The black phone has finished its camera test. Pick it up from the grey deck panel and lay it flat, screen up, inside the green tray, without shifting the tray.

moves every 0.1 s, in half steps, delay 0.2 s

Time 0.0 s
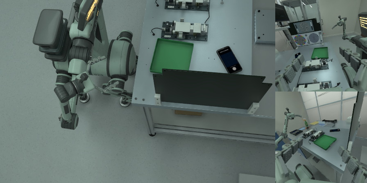C568 R436818398580525554543539419116e369886359 L505805527489524404401495510116e465859604

hold
R504502504499498496500
R510504508499494490500
R521508514498490483500
R530514521497486476500
R540518529496484471500
R548516532494482470500
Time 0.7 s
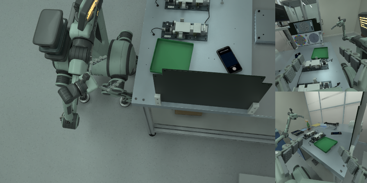C568 R440819400579518559551533421116e369890360 L505805527489524404401495510116e465859604

R556518538494482470500
R563524543495482467500
R573526545493484468500
R584524545493488471500
R591522544494492476500
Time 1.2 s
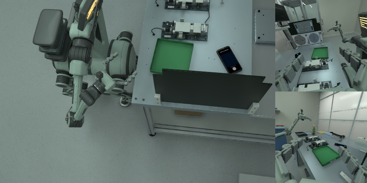C568 R455825410570499571571511430116e372900365 L505805527489525404401495510116e465859604

R593522543495496483500e522472483
R597520545495500488500
R603520545495504494500
R590518537496508501500
R565512525497510503500e511422474
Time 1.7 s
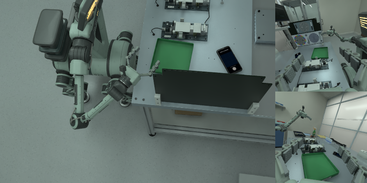C568 R478830422565492576576495435116e380895361 L505805527489525404401495510116e465859604

R550508520498508504500e504422478
R547508519498508504500e511430482
R547508517498510504500e523452490
R547508514498510507500e537474496
R546506512498510507500e544492501
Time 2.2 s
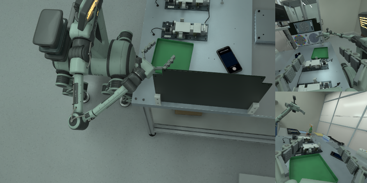C568 R498834431570496572571494430116e385875354 L505805527489524404401495510116e465859604

R546506512500510508500e551506505
R547506514498510510500e560514510
R567510520496514514500e583512517
R591516526496522520500e605508527
R601516528496526525500
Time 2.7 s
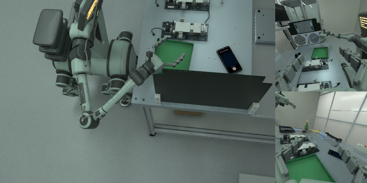C568 R511836435575503566566497425116e399874355 L505805527489525404401495510116e465859604

R598516528496528528460
R591516526496528528460
R585518523496528528460
R581520518494528529500
R579522515494526529460
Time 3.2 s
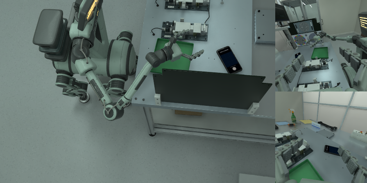C568 R537841443585525547547507412116e430874366 L505805527489525404401495510116e465859604

R576522515494526529460
R576524515494526529460
R576526515493526528460
R502502496500502500460
R504502499499500501460 L500500500
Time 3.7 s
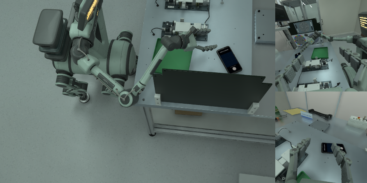C568 R552845447584544531529511405074e449867381 L505805527489525404401495510116e465859604

R504502502500500500460
R501500501500500500460
R500502500501500501470
R501500501500500500500
Re496486493
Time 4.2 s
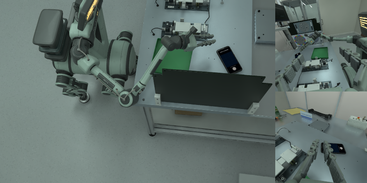C568 R553846447584544530529510405016e450867381 L504805527489524404401495510116e465859605

R501500501
Re492488491
hold
hold
hold
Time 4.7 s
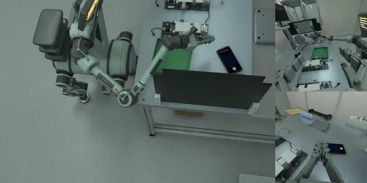C568 R553845447584544531529510405000e449864380 L505804527489524404401495510116e465859604

hold
R499498501e496494496
Re489478488
Re485458481
Re484456482
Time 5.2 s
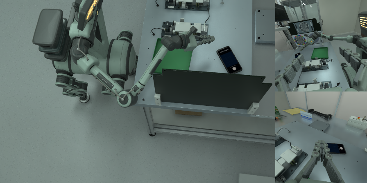C568 R553846447584544530529511405000e448863380 L505805527489524404401495510116e465858605

Re484458485 Le501500501
R500498500e481452485
Re486470491
hold
hold
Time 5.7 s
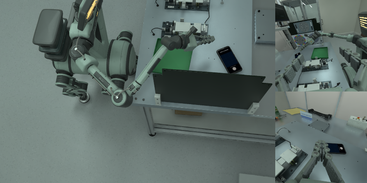C568 R553846447584544530529510405000e444852375 L505805527489524404401495510116e465858605

hold
L500500500
hold
R506504500500502503500
R515510502497506506500
R529516506495510512500
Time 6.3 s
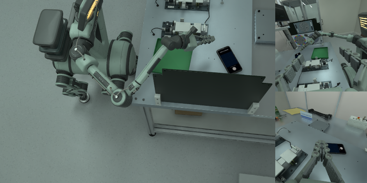C568 R553846447584544530529511405000e443850375 L505805527489524404401495510116e465859605

R542520511493514517500
R555526513492516521500
R564534515492520524500
R569542516492522526500
R567542520492520524500
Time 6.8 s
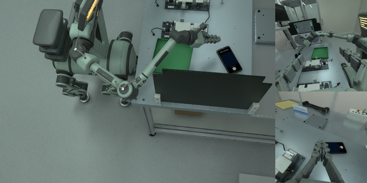C568 R563850449580556520518509402000e453847386 L505805527489525404401495510116e465859605

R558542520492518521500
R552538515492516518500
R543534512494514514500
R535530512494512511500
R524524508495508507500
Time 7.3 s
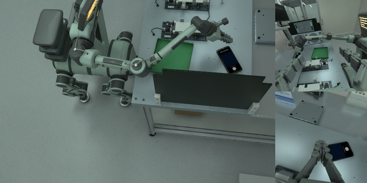C568 R580862454567574502499504400000e467842413 L505805527489525404401495510116e465858605

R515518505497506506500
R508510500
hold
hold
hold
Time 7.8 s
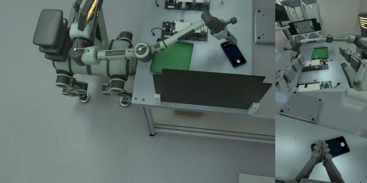C568 R585868456561579495492500400000e471841431 L505805527489524404401495510116e465859605

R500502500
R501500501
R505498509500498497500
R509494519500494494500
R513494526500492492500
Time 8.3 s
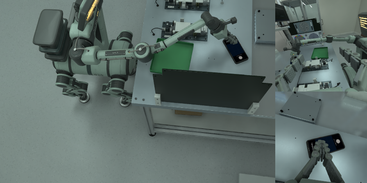C568 R586868456561579495492500400000e471841431 L505805527489524404401495510116e465859605

R514496530501490489500
R515500535499486487500
R517502531499486487500
R516504529499488487500
R513506526501492489500
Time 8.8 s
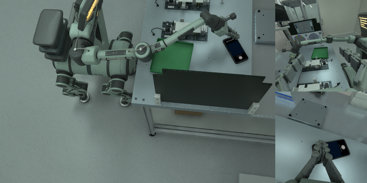C568 R589867463568573501500500400000e471842431 L505805527489524404401495510116e465859605

R510506520
R508504515
R505502509500498500500
R501500501
hold
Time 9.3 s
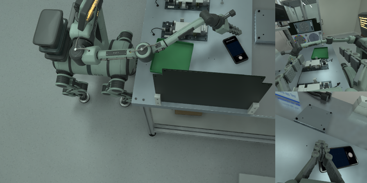C568 R592868469573568505507500400000e472845433 L505805527489524404401495510116e465859605

hold
R504506502
R507516505
R507526507500502503500
R504528504
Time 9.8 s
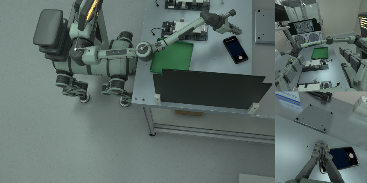C568 R593868470573568505507500400000e472845434 L505805527489524404401495510116e465859605

R493518498
R482508492
R475500487501500507500
R471500486499500517500
R468498483499500520500
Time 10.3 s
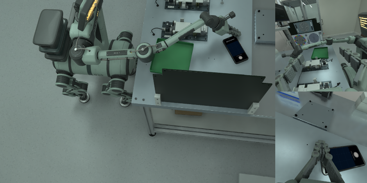C568 R592874470572569505506500400000e472847432 L505805527489524404401495510116e465859605

R466500477499500523500
R463500468499500523500
R461500465498500521500
R459500461499500517500
R462504461498500513500
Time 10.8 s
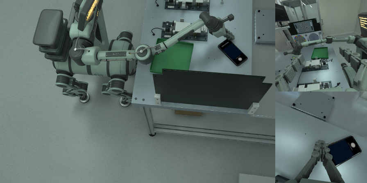C568 R583873464559581504507500400000e471844429 L505805527489524404401495510116e465859605

R465506459500500508500
R468506459
R474506456
R480508454
R485508457
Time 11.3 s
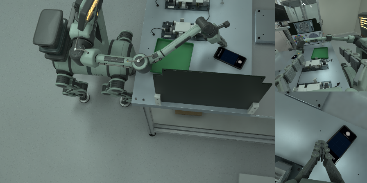C568 R573873454552586504507500400000e468844415 L505805527489524404401495510116e465859605

R489508461
R492504470
R494500478
R499488490
R502472496499502501540
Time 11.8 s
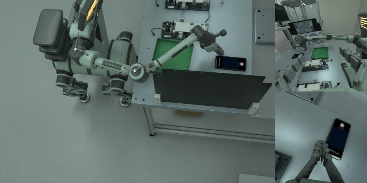C568 R568874443551586504507500400000e464845404 L505805527489524404401495510116e465859605

R509464489499510501540
R520468474501520501540
R529482455501526501540
R532494446499526501540
R534504451499524501540
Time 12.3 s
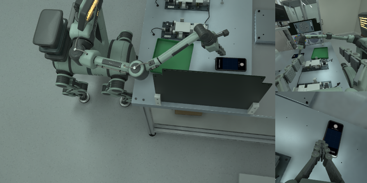C568 R570867439550587500499500400000e465841408 L505805527489524404401495510116e465859605

R529504460499518499540
R520504471499512499540
R512504481499506499540
R506504492499502499540
R502502496500502500538
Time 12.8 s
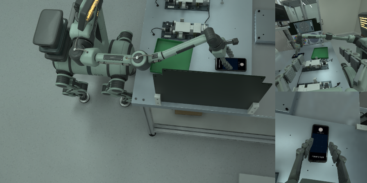C568 R578867427548587490480500402064e468838419 L505805527489525404401495510116e465859605

hold
hold
R503504506500494500489
R504510507500490503500
R502514509500488503500
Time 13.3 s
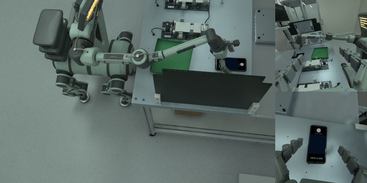C568 R579868426548587490478500402116e468838420 L505805527489524404401495510116e465859605

R502514509500488503500
R504518502501490504500
R504522502500494503468
R504520502
R504514499500500500500
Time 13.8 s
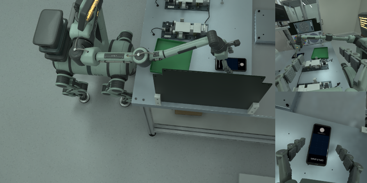C568 R579871427546589495489500401105e469840424 L505805527489524404401495510116e465859605

R501508501
R500504500
hold
R500504500500500500490
R500504500500500500490
